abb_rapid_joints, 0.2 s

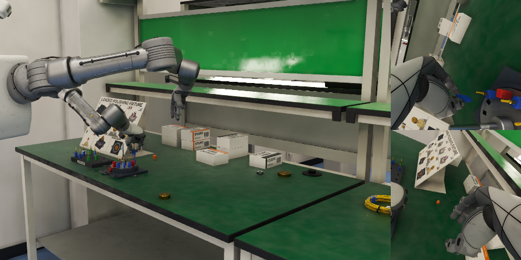R joints 80 85 -81 98 118 -46 -19, 661 -396 242, -5 8 -100, 75 66 2, 40, tips 14 23 134, 26 79 135, 7 79 135, -11 43 71. L joints 89 -2 -101 85 38 -84 82, 591 -219 87, 30 39 -87, -87 49 -8, 0, tips 17 -40 133, 18 -62 135, 7 -49 67, -12 -47 60. Torso joints 675. Base. Camera -944 -1372 515, 86 47 -18, 48 -88 0
T_ROB_R: MoveAbsJ [80.0,84.6,-81.2,97.6,117.7,-45.8,-18.9], vmax, fine, tool0;
T_ROB_R: g_MoveTo 39.8;
T_ROB_R: Set_thumb [14.0,22.7,133.8];
T_ROB_R: Set_index [25.9,78.8,135.4];
T_ROB_R: Set_middle [6.8,78.6,134.9];
T_ROB_R: Set_ring [-10.7,43.4,71.2];
T_ROB_L: MoveAbsJ [89.1,-1.5,-101.2,84.6,37.9,-83.9,81.6], vmax, fine, tool0;
T_ROB_L: g_MoveTo 0.0;
T_ROB_L: Set_thumb [16.9,-40.3,133.4];
T_ROB_L: Set_index [17.7,-62.1,135.3];
T_ROB_L: Set_middle [7.2,-48.6,67.4];
T_ROB_L: Set_ring [-11.5,-47.0,60.1];
Set_torso [675.2];
Set_base [0.0,0.0,0.0];

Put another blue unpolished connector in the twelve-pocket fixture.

T_ROB_R: MoveAbsJ [80.0,84.6,-81.2,97.6,117.7,-45.9,-18.8], vmax, fine, tool0;
T_ROB_R: g_MoveTo 40.2;
T_ROB_R: Set_thumb [14.2,22.1,133.3];
T_ROB_R: Set_index [26.0,78.5,135.0];
T_ROB_R: Set_middle [6.8,78.3,134.9];
T_ROB_R: Set_ring [-10.7,43.4,71.0];
T_ROB_L: MoveAbsJ [88.7,-6.5,-99.8,80.0,41.3,-90.7,85.4], vmax, fine, tool0;
T_ROB_L: Set_thumb [21.9,-79.1,111.5];
T_ROB_L: Set_index [25.7,-21.9,110.2];
T_ROB_L: Set_middle [7.2,-48.6,67.3];
T_ROB_L: Set_ring [-11.6,-47.1,60.1];
